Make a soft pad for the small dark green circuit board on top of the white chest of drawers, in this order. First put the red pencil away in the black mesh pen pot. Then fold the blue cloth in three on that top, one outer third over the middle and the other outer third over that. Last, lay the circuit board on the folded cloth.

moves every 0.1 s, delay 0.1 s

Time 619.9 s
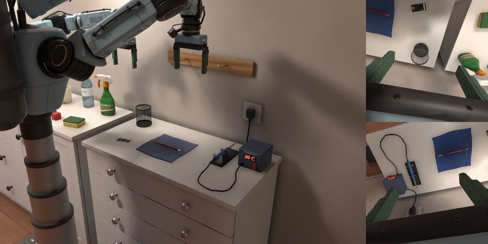C523 R509577551500600500419500559110e491510478 L436591623500600499419501559110e362546631

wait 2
R502500498
R505500495502500500500
R508501492503501500500
R511502489504501500500
R513503487504500499500
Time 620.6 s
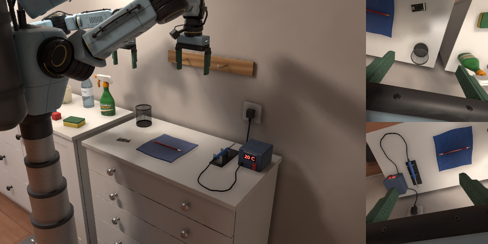C523 R512578548500600503420498560110e491512475 L436590623500600499419501559110e362546631

R514505485505500500500
R515507484507500500500e502516475
R515509483508500500500e501519473
R514512483508499500500e501525472
R513516485509498500500e502531473
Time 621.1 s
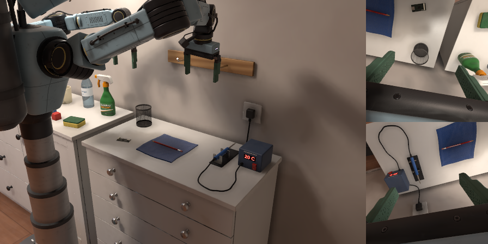C523 R520581539501599516420491559110e492520462 L436591623500600499419501559110e362546631

R510520488509497501500e502536474
R507523492510496501500e501540476
R503526498511495501500e500545479
R498527505512494500500e500549485
R493530512512492500500e500553491
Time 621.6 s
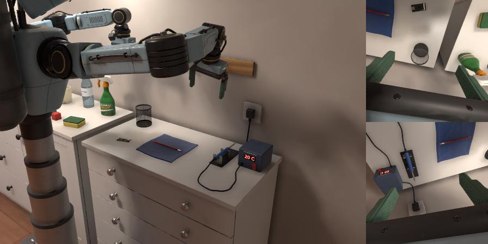C523 R524594534497594535416479550110e493542449 L436591623500600499419501559110e362546631

R490534516510489500500e500552499 Le500500500
R490540512504487500500e501546507
R490541509499485499500e502536512
R487542510497483498500e503529515
R484540513497481497500e504525519
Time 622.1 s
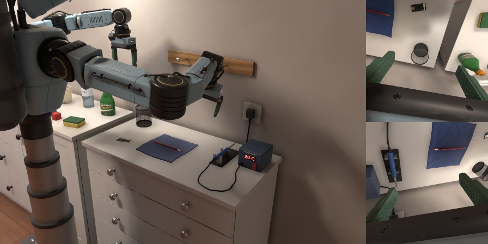C523 R518617541487590541406476523110e494570451 L436591623500600499419501559110e362546631

R481536517496480497500e505523524
R479532520496479496500e505520526
R477529522497477495500e505518529
R477526523497476495500e505515531
R479521523496477494500e506509533
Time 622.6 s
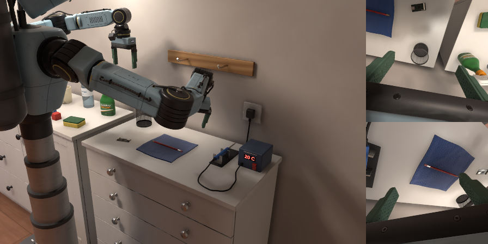C523 R507633551480594528402483486110e496580463 L436590623500600499419501559110e362546631

R481518522496477493500e505506532
R482514521496477492500e504504530
R485511519496478492500e504500530
R488509517496479492500e504497528
R490507515497481492500e503496526
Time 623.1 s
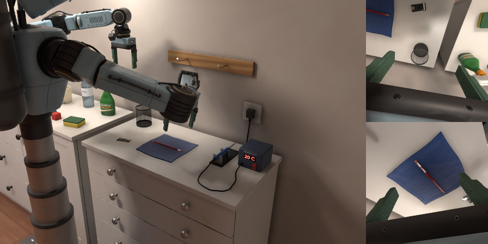C523 R497642563484598512416493447110e499583481 L436591623500600499419501559110e362546631

R492504513497483492500e502495523
R495502511496485493500e501494521
R497502509497487493500e501494519
R499501508497489494500e501494515
R499500506498491495500e501495512
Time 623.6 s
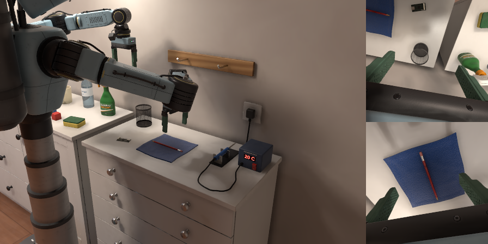C523 R494644569495600503435499424110e500580493 L436591623500600499419501559110e362546631

R500500504498493496500e500496508
R499500502499496498500e500498506
hold
R500500500500500500500
hold
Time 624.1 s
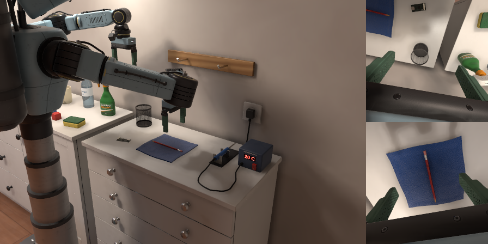C523 R494644571500600500442500419110e500578497 L436591623500600499419501559110e362546631

hold
R492505506500500500487 L497492502
R484511512500500500467 L494483504
R477515516 L492475506
R474517519500500499470 L491473506
R472518520 L493478505
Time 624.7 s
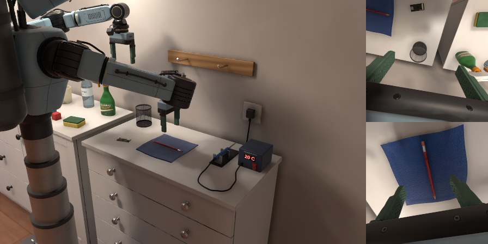C523 R488648575500600500442500419077e498581503 L433584625500600499419501559110e360543631

R473519519500501500475 L495484504
R477523516 L498492502
R483525512501500500486
R491524507
R498521502500500500500
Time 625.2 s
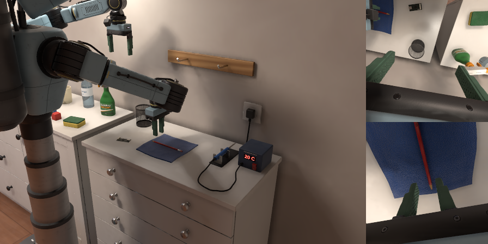C523 R474661585500600500441500419028e491591515 L431577626500600499419501559110e359540631

R500513500
hold
hold
hold
R500500500500500500495
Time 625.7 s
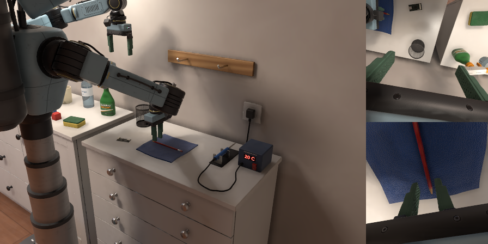C523 R474666585500600500441500419028e490592515 L431577626500600499419501559110e359540631

R500503500
R500505500500500500494 L499500500
R500506500
R500505500
R500505500
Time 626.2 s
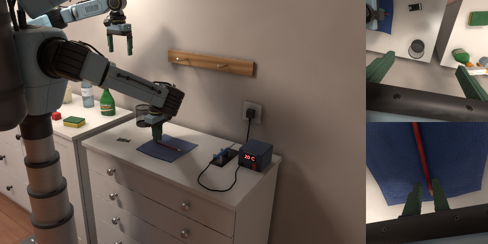C523 R474668585500600500441500419019e489593515 L431577626500600499419501559110e358540631

R500505501
R500506501
R500506500
R500506500
R500506500
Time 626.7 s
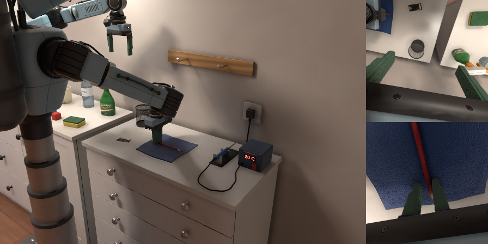C523 R474671585500600500441500419019e488594516 L431577626500600499419501559110e358540631

R500500500
hold
hold
hold
hold
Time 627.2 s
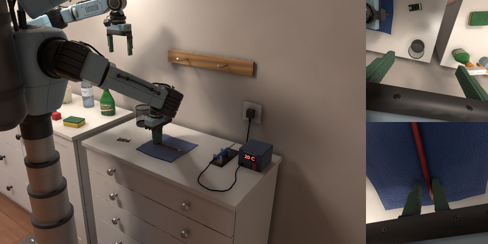C523 R474671585501600500441500419019e488594516 L431577626500600499419501559110e358540631

hold
R501498499
R501496499
R500497500
hold
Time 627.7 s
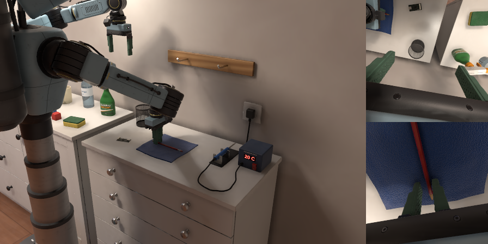C523 R474670585501600500441500419019e489594515 L431577626500600499419501559110e358540631

hold
hold
R500500500500500500481
hold
hold
hold
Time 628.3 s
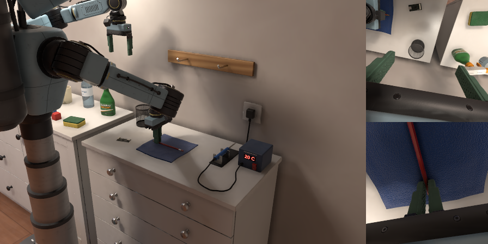C523 R474670585501600500441500419006e489594515 L431577626500600499419501559110e358540631

hold
hold
R500489500
R499478502501500501500
R495471512505502504500
R490470522508504508500
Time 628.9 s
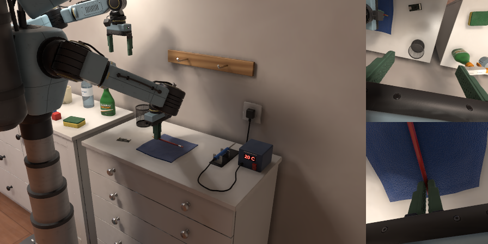C523 R474664586499600502441501419006e490592515 L431577626500600499419501559110e358540631

R487470529510504510500
R485471532512504511500
R485470534513505512500
R485470534513505512500
R485471533512505512500
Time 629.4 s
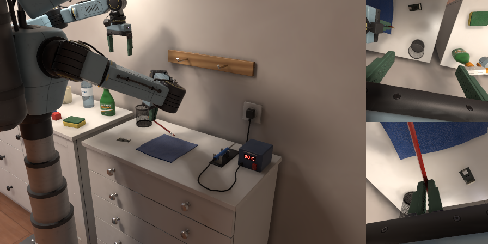C523 R467647603481595524433505426006e490590517 L431577626500600499419501559110e358540631

R485471533512505512500
R486470533513505512500
R486469533513505511500
R486469533513506511500e495499510
R485469534513506512500
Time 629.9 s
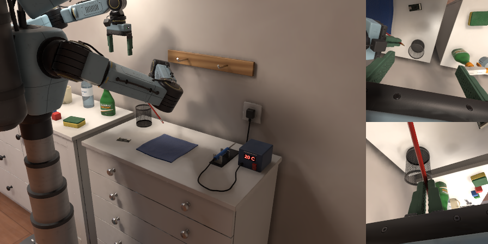C523 R458629624464579550424506435006e487590523 L431577626500600499419501559110e358540631

R486469534513505512500
R486470533512505512500
R486470533512505512500
R486473533513505511500
R486480533513505511500
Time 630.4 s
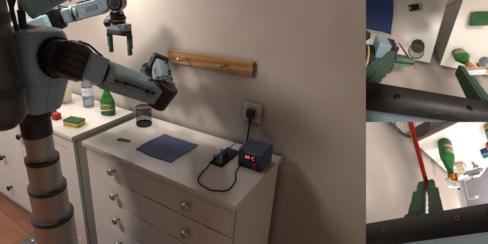C523 R451612643455555570417503444006e481592531 L431577626500600499419501559110e358540631

R486487531512505511500
R488492526509504509500
R492495518506503506500
R496498509504502503500
hold
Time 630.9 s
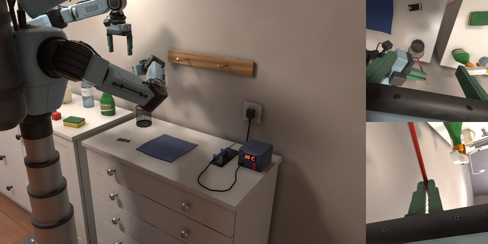C523 R446608654453538580413499450006e473596537 L431577626500600499419501559110e358540631

R500500500
hold
R500502499
R501510498
R502520497
R503530496
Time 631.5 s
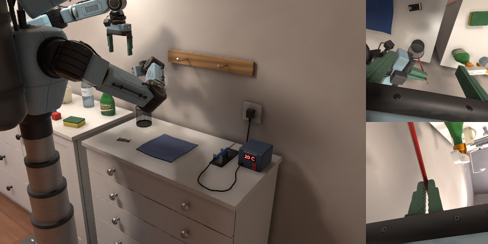C523 R446610654454537581413500450006e472597536 L431577626500600499419501559110e358540631

R503537495
R503539494
R504538494
R503532495
R502523496
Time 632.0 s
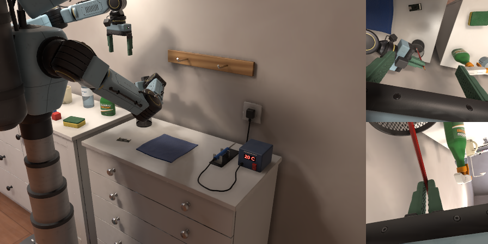C523 R447629651454537581413500450006e467605533 L431577626500600499419501559110e358540631

R501512498
hold
hold
hold
R501500500
R501502500
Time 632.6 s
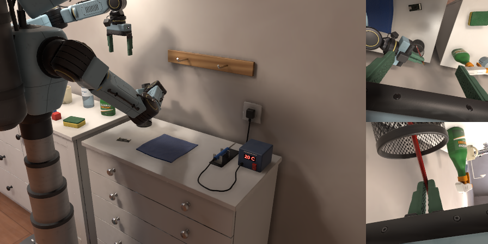C523 R448636650454537580413500450006e465608532 L431577626500600499419501559110e358540631

R500505500
R499506500
R500506500
R500505501
R500505501
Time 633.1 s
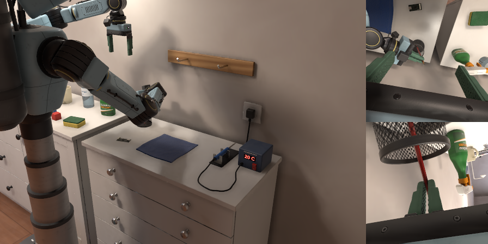C523 R448638650454537580413500450006e464608533 L431577626500600499419501559110e358540631

R500500500
hold
hold
hold
hold
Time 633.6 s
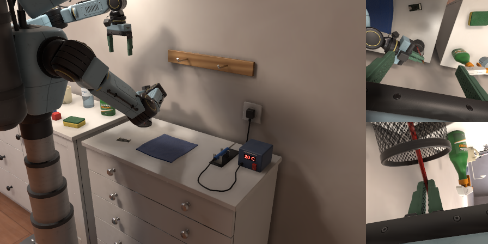C523 R448639650454538580413500450006e464608533 L431577626500600499419501559110e358540631

hold
R500499500500500500512
R500498500500500500524
R500498500
R500498500
hold
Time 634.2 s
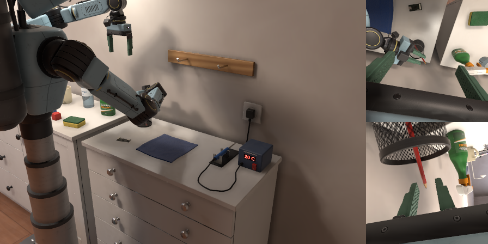C523 R448638650454538580413500450030e464608533 L431577626500600499419501559110e358540631

hold
hold
R505493492500500500503
R510485483500500500506
R514482473498499498500
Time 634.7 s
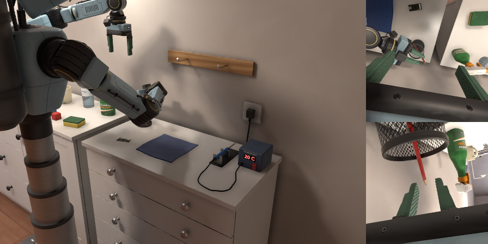C523 R449635648454538581413500451036e466608531 L431577626500600499419501559110e358540631

R515484465496498497500
R514497460493497493500
R511511458489495490500
R509518458487494489500
R508520459487494488500
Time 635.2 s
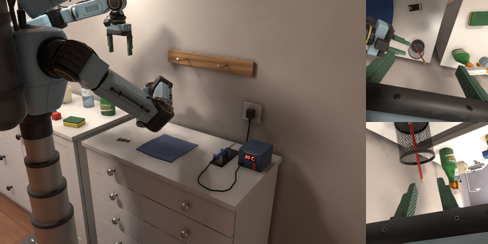C523 R457634625456556570417504444036e482605513 L431577626500600499419501559110e358540631

R508520459487495488500
R509519459487495488500
R510519459487494488500
R510519459487494488500
R510519458486495488500
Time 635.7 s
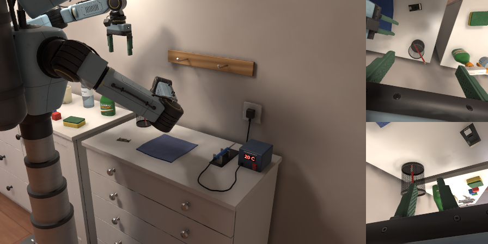C523 R461645602465580549424507435036e489600501 L431577626500600499419501559110e358540631

R510518458487495488500
R510518459487495489500
R510518458486495489500e508490488
R511518458487495488500
R511517459487494488500
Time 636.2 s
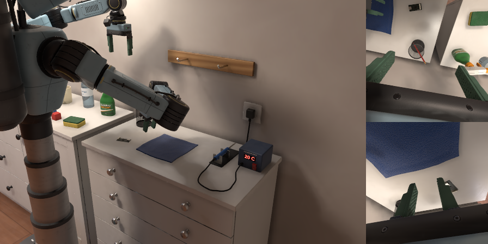C523 R467655579481595525432505427036e493595493 L431577626500600499419501559110e358540631

R510517458487494488500
R510517460487495488500
R509519465488496490500
R507520473491497492500
R504521484495498496500
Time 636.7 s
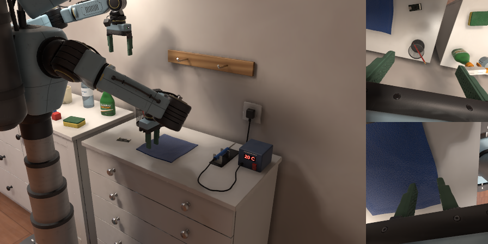C523 R471665559499600502440501420036e494594488 L431577626500600499419501559110e358540631

R501518495
R500510500
R500503501
hold
hold
R500500500
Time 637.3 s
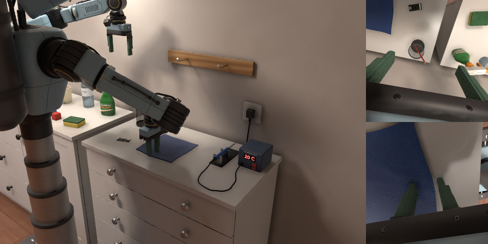C523 R472670557499600500441500420036e493596488 L431577626500600499419501559110e358540631

R499502500
R499503499
R499504499
R500505500
R500504500
R500503500500500500493
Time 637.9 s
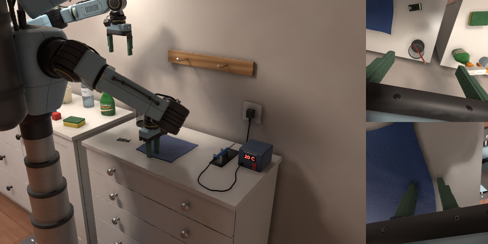C523 R471671557499600500441500420036e492597488 L431577626500600499419501559110e358540631

R501503501
R502503502499500500486
R502502502
R502502502500500500493
R503503503500500500500
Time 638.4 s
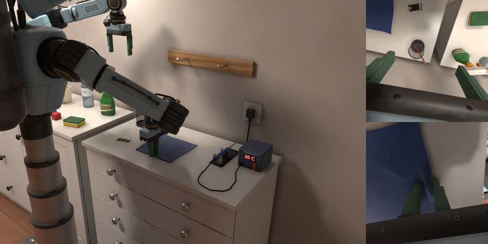C523 R472671558500600501441500419015e492597489 L431577626500600499419501559110e358540631

R503502503499500500495
R503502503
R503503503500500500495
R503503503
R502502502
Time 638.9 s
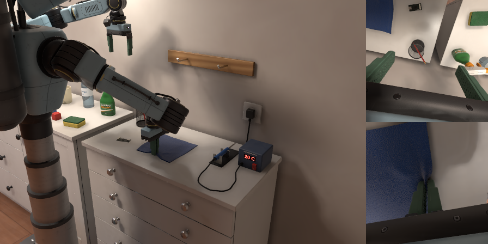C523 R473671560500600501441500419004e492597491 L431577626500600499419501559110e358540631

R502502502
hold
hold
hold
R501493501
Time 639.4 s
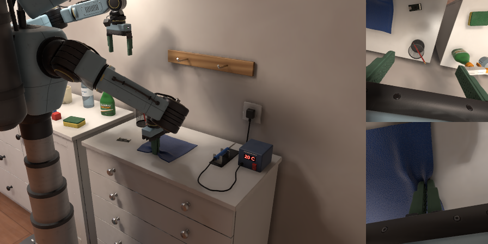C523 R474671561500600501441501419004e492597491 L431577626500600499419501559110e358540631

R503484503498501501500
R506478507496501503500
R509477512494500504500
R512483516491500506500
R514490519489500508500
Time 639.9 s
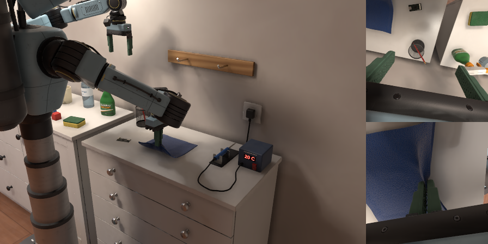C523 R478661566494599492441490420004e494593498 L431577626500600499419501559110e358540631

R514499520488500508500
R512506518489500508500
R509511514491500507500
R507513510493500505500
R506512507494500503500
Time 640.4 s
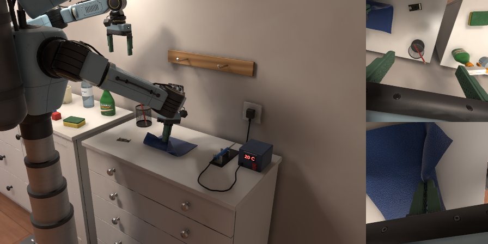C523 R484665574480594474444467424004e488594517 L431577626500600499419501559110e358540631

R504510505496500503510
R502506503498500502508
R501502501499500500510
R502500502
R502500503
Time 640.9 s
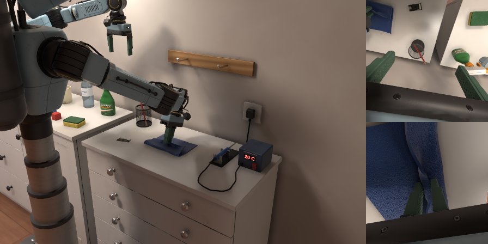C523 R486667576477592469445462426024e484594523 L431577626500600499419501559110e358540631

hold
hold
hold
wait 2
R504495506500500500503
R509491512501500500506
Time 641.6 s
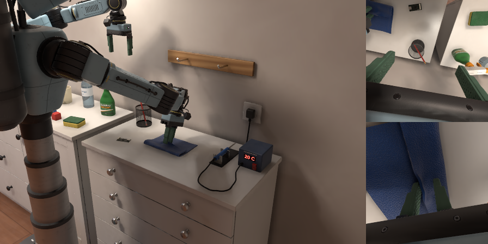C523 R487667577477592469445462426027e484594525 L431577626500600499419501559110e358540631

R511491516504500497500
R513494517507500495500
R514496519510500493500
R514499520512500491505
R514500520513500490500
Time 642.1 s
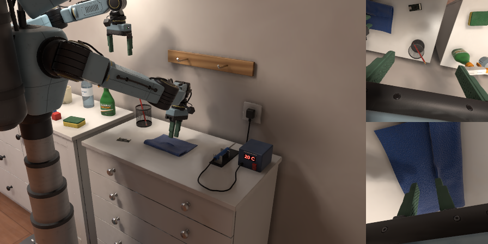C523 R494664587488598483442479422035e484591527 L431577626500600499419501559110e358540631

R514500519513500491500
R512506515510500493500
R508512511507501495500
R504515506504500497500
R501514502
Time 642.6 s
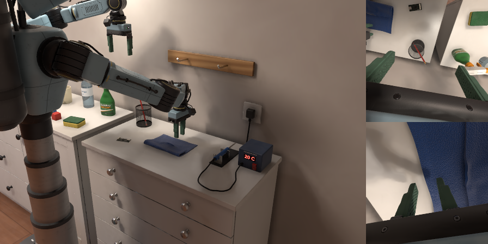C523 R499667594499600499440499420035e485592525 L431577626500600499419501559110e358540631

R500509500
hold
hold
R500500499
R500502499
R499503499
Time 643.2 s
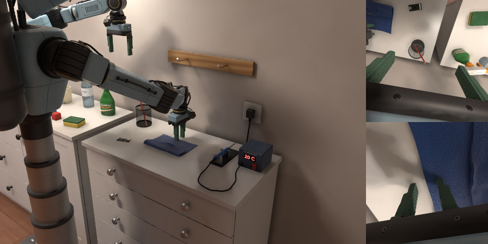C523 R499670594500600500440499420035e484594525 L431577626500600499419501559110e358540631

R499504500
R500505500
R500504500
R500504500500500500494
R499503499
